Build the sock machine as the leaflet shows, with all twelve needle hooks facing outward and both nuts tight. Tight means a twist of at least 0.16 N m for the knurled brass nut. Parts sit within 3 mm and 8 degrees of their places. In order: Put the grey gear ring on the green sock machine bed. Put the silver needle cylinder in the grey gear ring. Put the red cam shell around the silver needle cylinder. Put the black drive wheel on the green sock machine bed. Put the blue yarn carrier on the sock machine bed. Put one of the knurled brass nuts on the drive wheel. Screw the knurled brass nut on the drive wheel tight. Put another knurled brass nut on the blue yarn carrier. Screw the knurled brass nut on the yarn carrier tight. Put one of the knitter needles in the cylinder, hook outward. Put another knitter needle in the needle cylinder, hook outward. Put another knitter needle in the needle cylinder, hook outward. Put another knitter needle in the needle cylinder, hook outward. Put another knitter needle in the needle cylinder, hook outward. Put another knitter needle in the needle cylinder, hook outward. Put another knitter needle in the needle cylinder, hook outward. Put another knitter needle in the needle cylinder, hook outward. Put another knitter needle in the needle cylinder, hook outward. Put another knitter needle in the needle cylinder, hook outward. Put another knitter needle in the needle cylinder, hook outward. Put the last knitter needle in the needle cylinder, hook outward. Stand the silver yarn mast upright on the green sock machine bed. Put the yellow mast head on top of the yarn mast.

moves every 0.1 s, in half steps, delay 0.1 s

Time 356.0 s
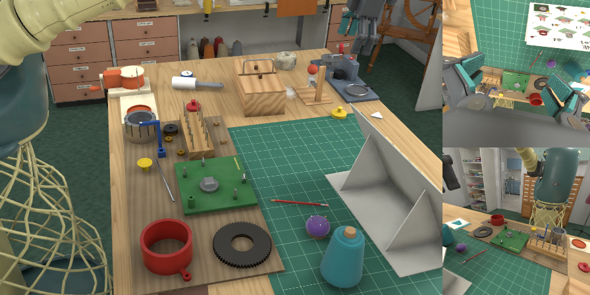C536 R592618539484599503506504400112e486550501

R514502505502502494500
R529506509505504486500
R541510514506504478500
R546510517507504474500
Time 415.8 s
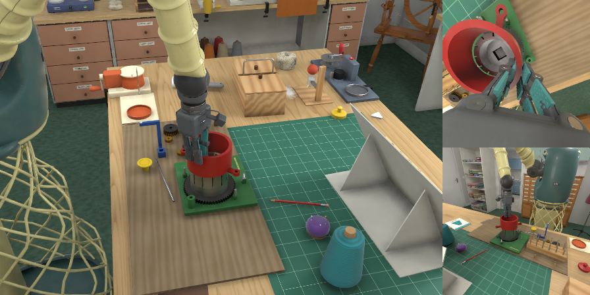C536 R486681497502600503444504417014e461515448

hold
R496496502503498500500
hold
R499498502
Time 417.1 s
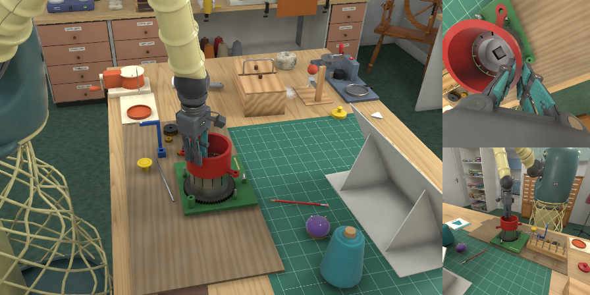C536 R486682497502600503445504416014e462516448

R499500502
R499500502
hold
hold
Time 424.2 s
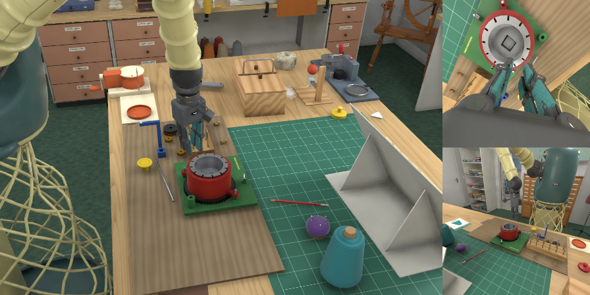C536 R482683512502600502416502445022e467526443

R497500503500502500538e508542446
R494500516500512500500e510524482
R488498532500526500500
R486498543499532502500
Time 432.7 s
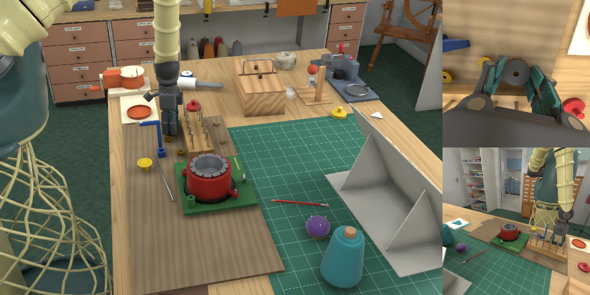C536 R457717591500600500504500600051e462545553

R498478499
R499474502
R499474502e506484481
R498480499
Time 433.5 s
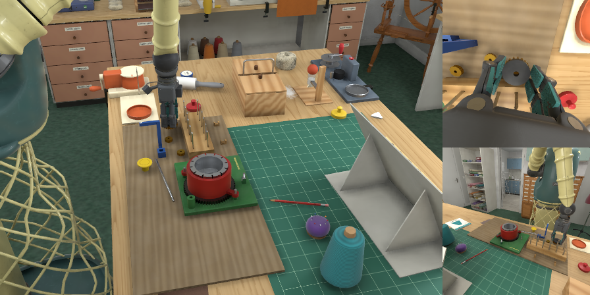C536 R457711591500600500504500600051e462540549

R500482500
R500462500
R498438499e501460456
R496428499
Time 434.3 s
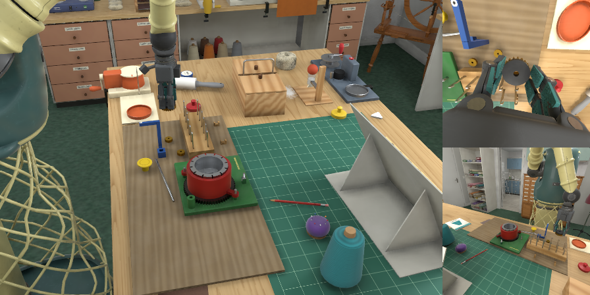C536 R457690591500600500504500600051e461527535

R509472481499478502500e521494449
R515480473499472502500
R518488468500468500500e526504446
R516494466500466500500
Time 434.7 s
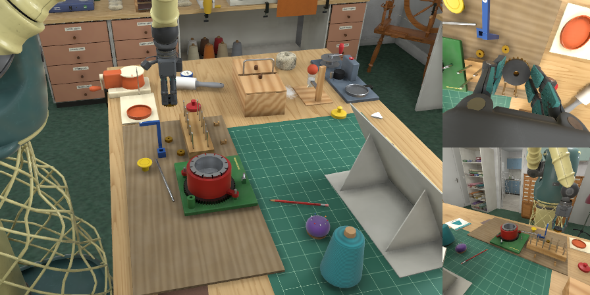C536 R459685586499600500486500599051e464525525

R516496469500466500500
R518498470500468500500
R516500469500468500500e523510456
R515500468500468500500
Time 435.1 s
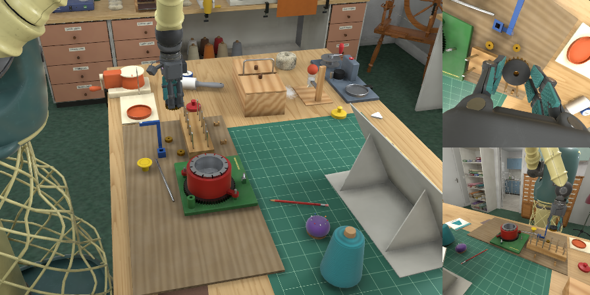C536 R463685579500600500462500592051e469526514

R515500468500468500500
R516498469498468499500e517510454
R518498470498468499500
R519498469500468500500
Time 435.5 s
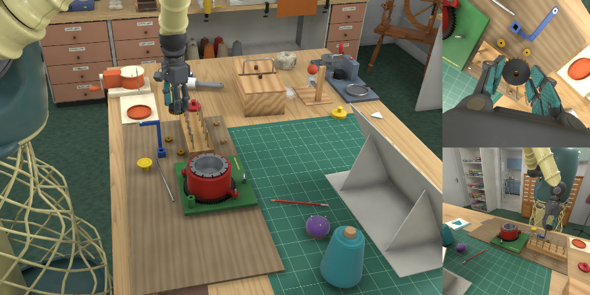C536 R467685571500600500438500578051e474529502

R519498469500466500500
R516498469500466500500
R514498469500468500500
R514500469500468500500e513512455
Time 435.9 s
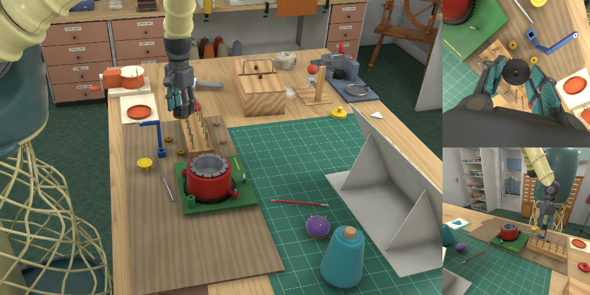C536 R471685565500600500420500561051e477531493

R516500469500468500500
R518500470500468500500
R518498470500468500500
R515498471498468499500e508512454
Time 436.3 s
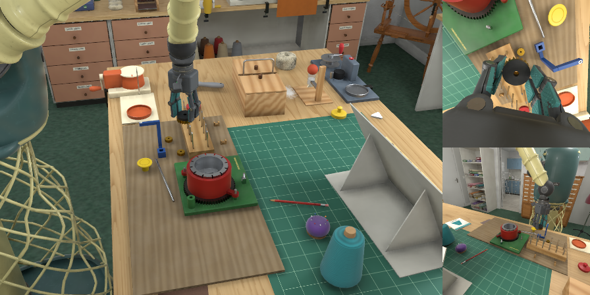C536 R475685558499600500408499539051e479533483

R515498471498466499500
R516498469500466500500
R519498469500468500500
R516498469500468500500
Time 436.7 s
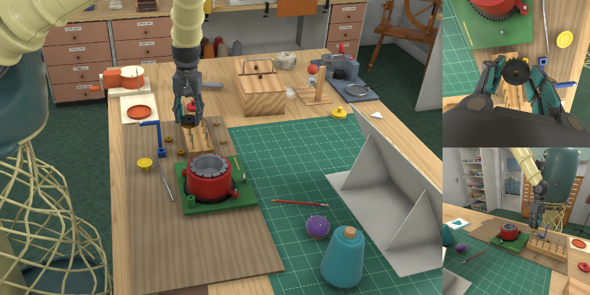C536 R478685552500600500402500518051e480535476

R516498469500468500500
R518500468500468500500e501514453
R519504466500468500500
R522508463500468500500
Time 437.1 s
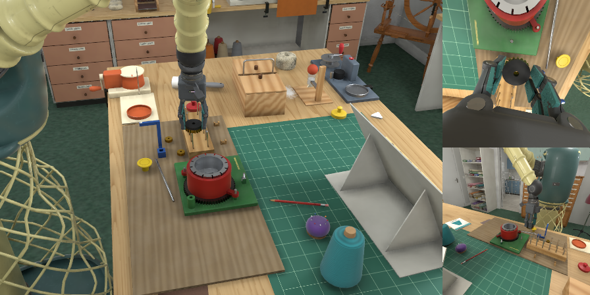C536 R482685544500600500400500491051e481538464

R523516464500478500500
R522522469498488499500
R518520476e506518484
R513516485
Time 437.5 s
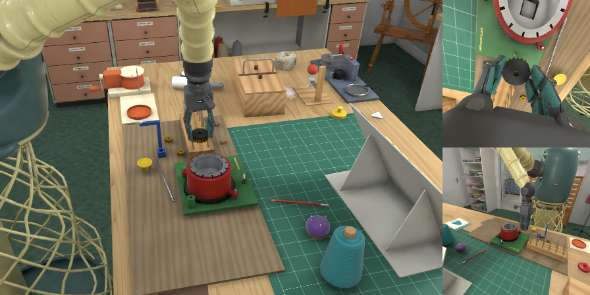C536 R487689538500600500402500479051e481541459

R509520489
R505526494
R503530497
R500534500
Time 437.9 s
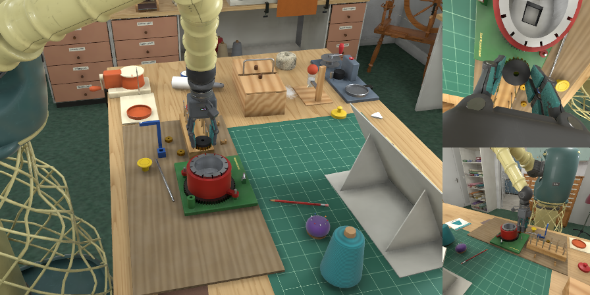C536 R489695535500600499402500479051e483545459

R500536500
R498534499e513526509
R499524502
R497516500
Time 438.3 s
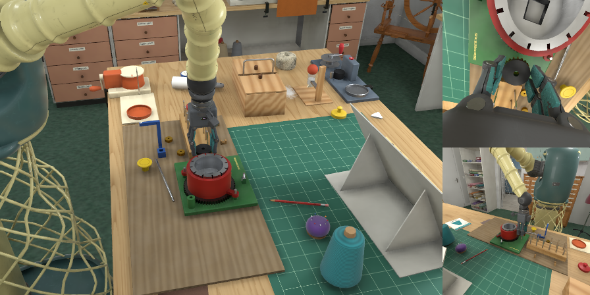C536 R489703535500600499402500479051e486550462

R499508502
hold
hold
hold
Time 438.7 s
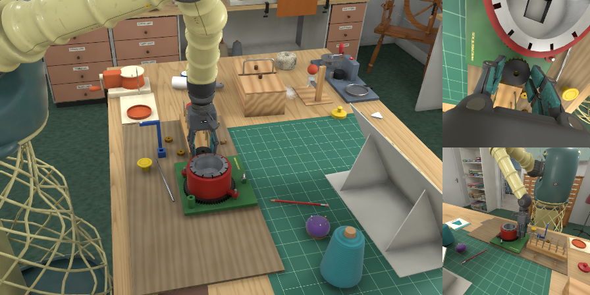C536 R489704536500600500402500479051e486551462

R498500499
R497504500
R499508502
R499512502
R499514502
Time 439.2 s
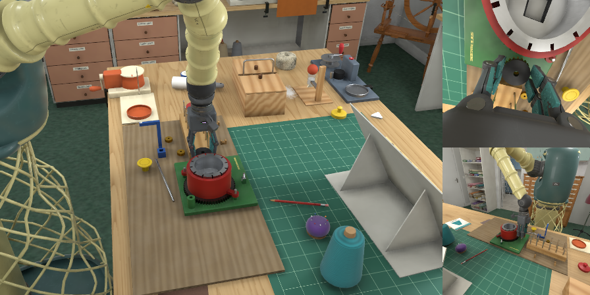C536 R489705535500600500402500479051e487551463

R500514500
R500512500
R500510500
R498508499
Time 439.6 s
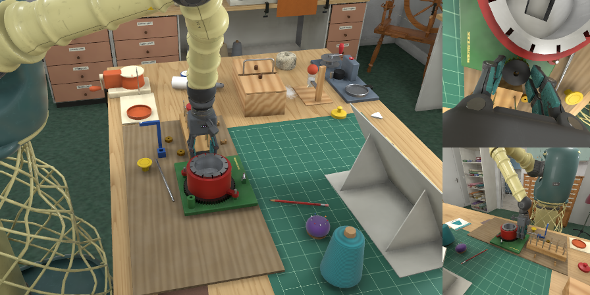C536 R489709535500600499402500479051e488553465

R500506500
R500504500
R500500500500500500500
hold
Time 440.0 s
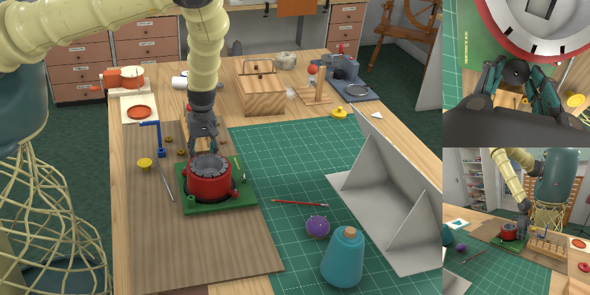C536 R489710535500600500402500479051e488555466

hold
R500500500
R500502500
R500506500
R500506500
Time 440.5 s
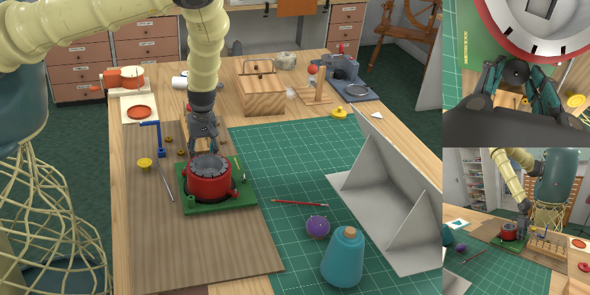C536 R489711535500600500402500479051e489555466

R500506500
R499506502
R499508502
R500508500e503512497
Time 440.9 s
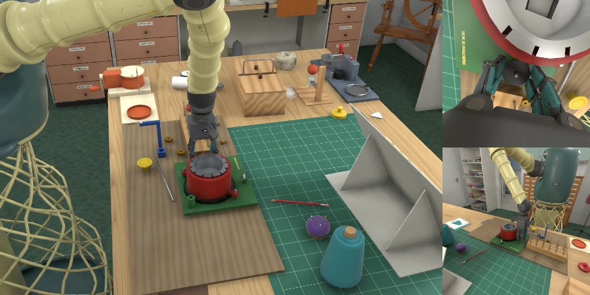C536 R488713535500600500402500479051e489556467

R500504500
R500502500
hold
hold
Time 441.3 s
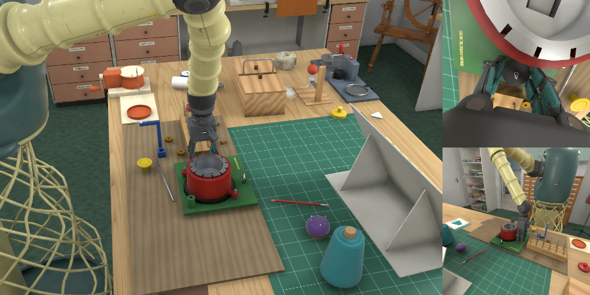C536 R489714535500600500402500479051e490558466

hold
R500500500500500500515
R500500500500500500505
hold
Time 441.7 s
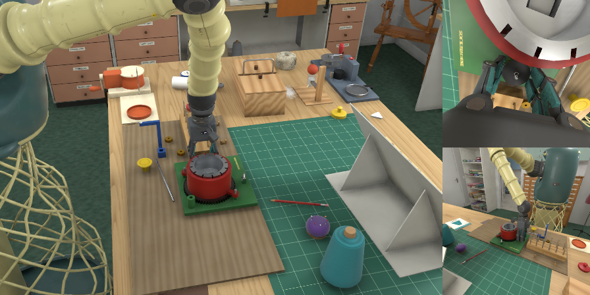C536 R489714535500600500402500479057e489558466

hold
R499500502500500500506
hold
R499498502
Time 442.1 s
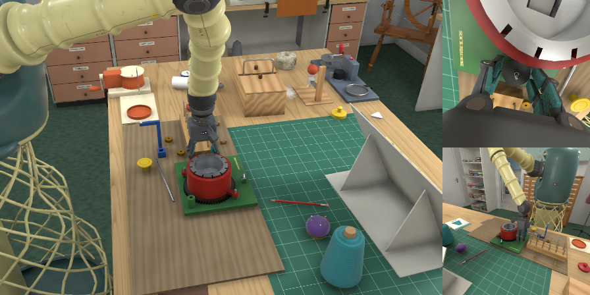C536 R489714535500600500402500479062e490558466

hold
hold
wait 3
R500482500
R500462500
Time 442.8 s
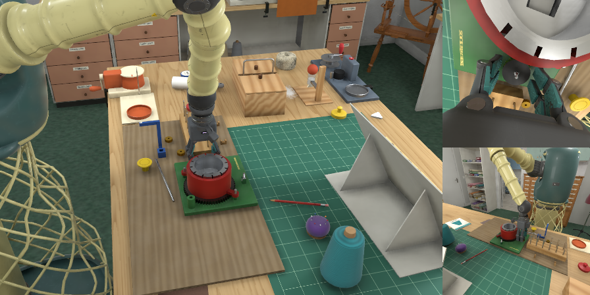C536 R489713536500600500402500479062e489557466

R499440502
R496430502e478456467
R499426502
R499432502
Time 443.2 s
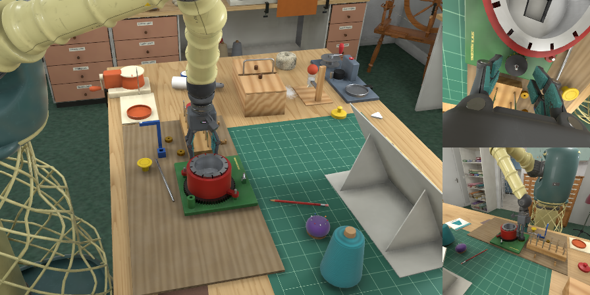C536 R488700536500600500402500479062e484547460

R493444505500504500500e480466480
R489458509499512502500
R480470514499520502500
R473478519500528500468
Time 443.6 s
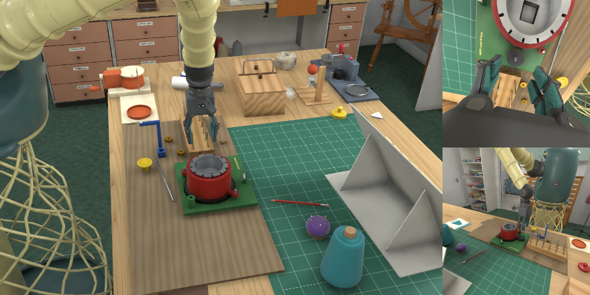C536 R487690536500600500401500483062e481542457

R469486523500532500500e493482526
R466494523500532500500
R466498523500532500500
R468496525500534500500
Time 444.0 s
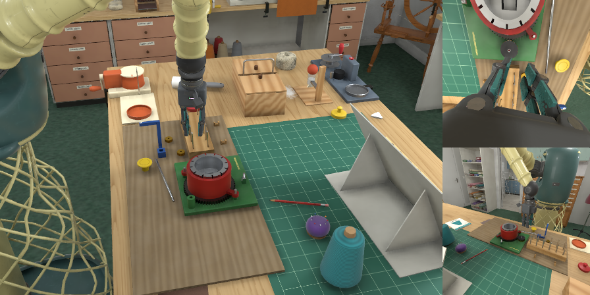C536 R480687541500600500400500509030e480536466

R468496525500532500500e499490534
R468496525500532500500
R469498523502532501500
R469498523502532501500
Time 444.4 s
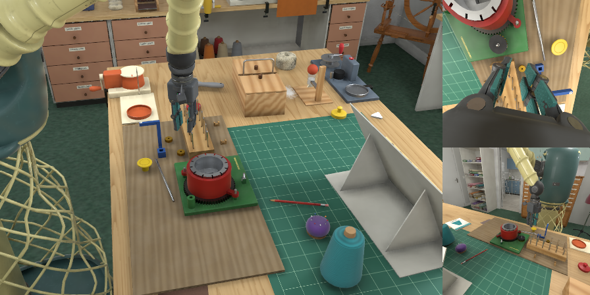C536 R474686546500600500405501530030e479534472

R466496523499532502500
R466496523499532502500e494488540
R466498523500532500500
R469498523500532500500e492490536
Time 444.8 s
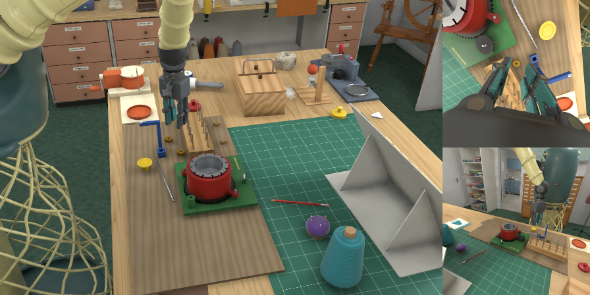C536 R467686551500600499415500552030e478531481

R469496523500532500500
R466496523500532500500
R465498522500532500500e491488540
R466498523500532500500
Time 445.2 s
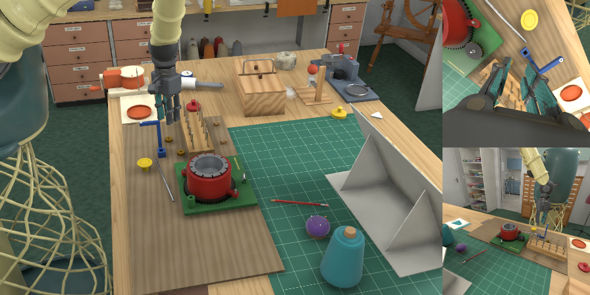C536 R460685556500600500430500571030e475528490

R469498523500532500500
R469498523502532501500e488492538
R469500523502532501500
R470504522500532500500e490496542
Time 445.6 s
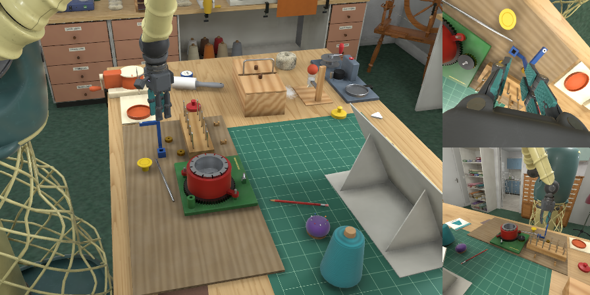C536 R453685561500600500449500586030e473526499

R476516519500532500500
R481526515500532500500
R488526511500526500500
R492518506500516500500
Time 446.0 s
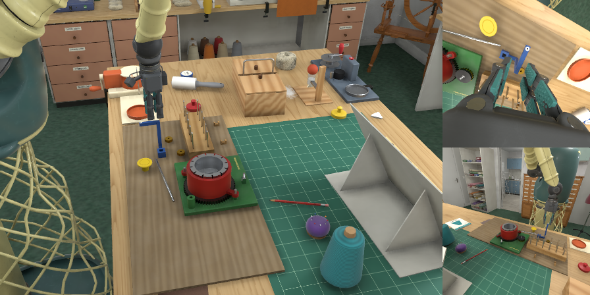C536 R447689565500600500474500597030e471527511

R496510502500508500500
hold
hold
hold
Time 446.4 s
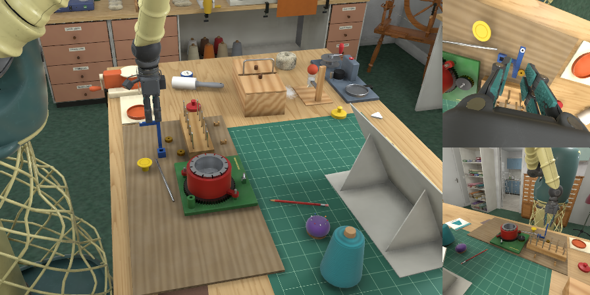C536 R447691566500600499479500598030e471527513

R499506502
R499512502e506512502
R500520500
R500524500
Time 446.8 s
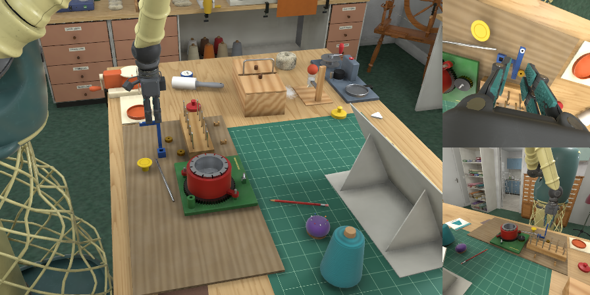C536 R447692566500600500479500598030e471529514

R499526502
R497526500
R499520502
R500514500
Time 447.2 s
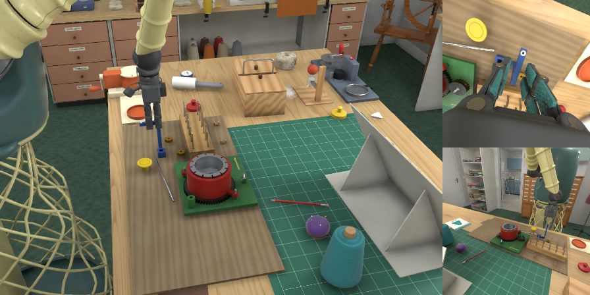C536 R446698566500600499479501598030e473533518

hold
hold
hold
R499500502500500500490
hold
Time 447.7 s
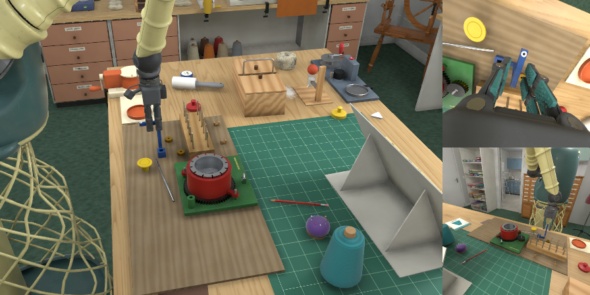C536 R447699566500600500479500598030e473534519

R500500500
hold
R498498499500500500491
hold
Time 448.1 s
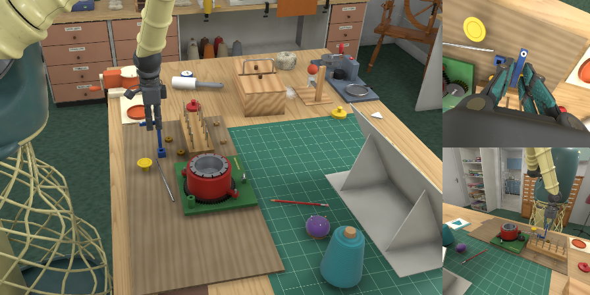C536 R447699566500600500479500598020e473534519

hold
hold
R500500500500500500489
hold
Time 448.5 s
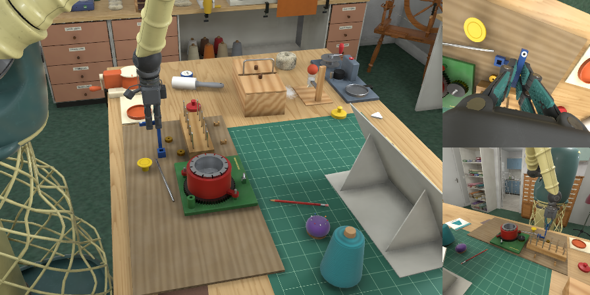C536 R447699566500600500479500598010e473534519

hold
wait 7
R500494500
R500488500
R500482500
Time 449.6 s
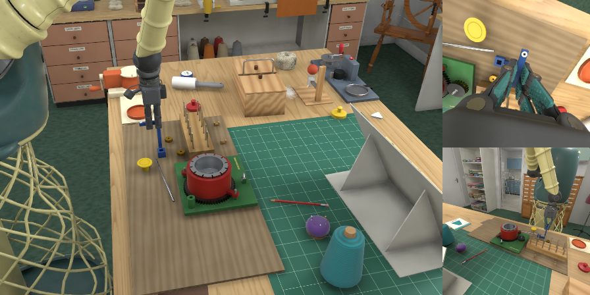C536 R447698566500600500479500598010e473533518

R500478500
R500476500
R500478500
R499482502
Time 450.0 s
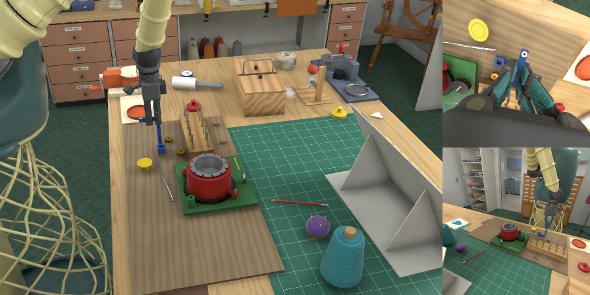C536 R447694566500600500479500598010e471530516

R499488502e501494487
R500492500
hold
hold
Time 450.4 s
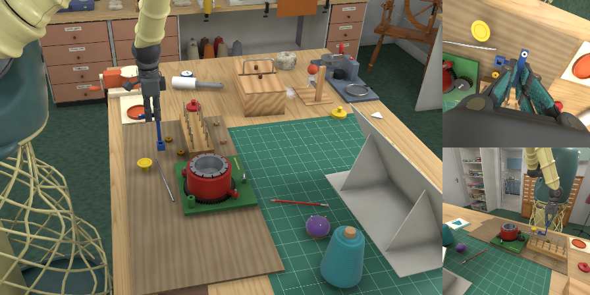C536 R447692566500600500479500598010e471528514

R499500502
R499496502
R500482500
R503462497
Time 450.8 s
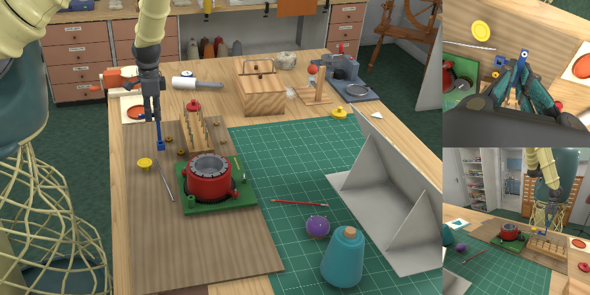C536 R447692566500600500479500598010e471528514

R502442494e490464448
R499428492
R502424491e485460429
R508428491
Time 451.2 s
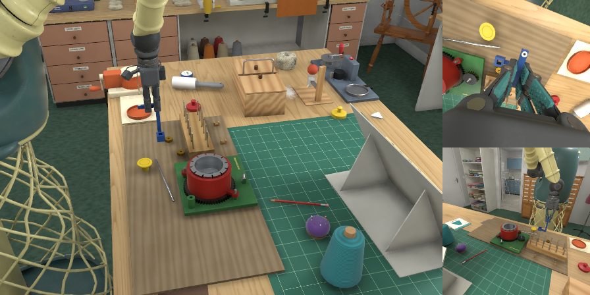C536 R447678564500600500479500598010e467518500

R520444486
R534460479e501492426
R550478470
R560490465
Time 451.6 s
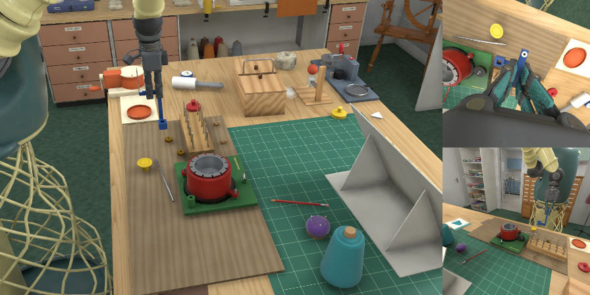C536 R453667561500600500479500598010e467516484

R566498465e516518434
R567500463
R568500462
R568498462
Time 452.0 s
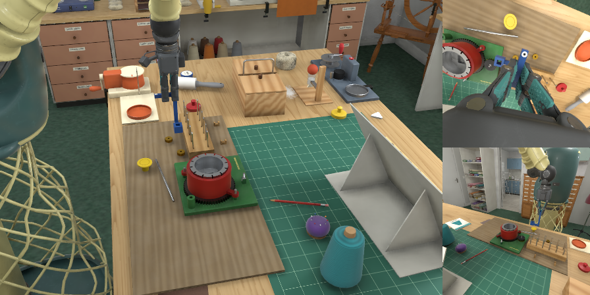C536 R467666552499600500479500598010e469520470

R568500462e509522438
R568500462
R568500459500500500500
R567498460
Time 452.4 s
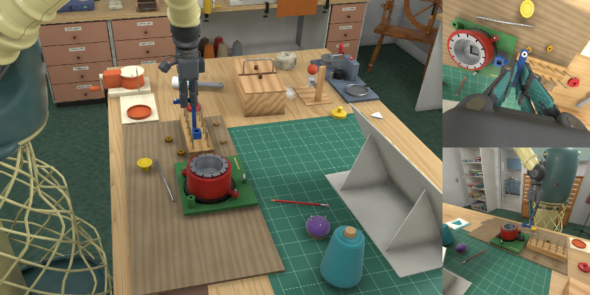C536 R482667544499600500479500598010e471525457

R567498463e504522453
R567500463
R567500463
R567498463e503522460
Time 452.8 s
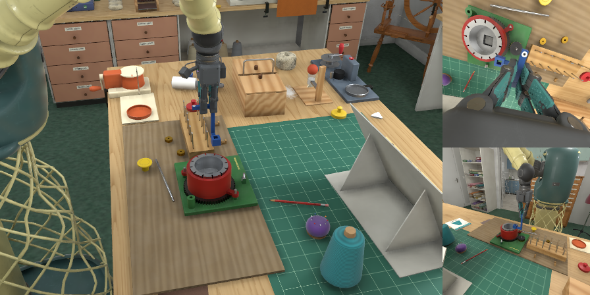C536 R495667536499600500479500598010e472529449

R566498462
R563502462
R549520471
R531536482e514528496
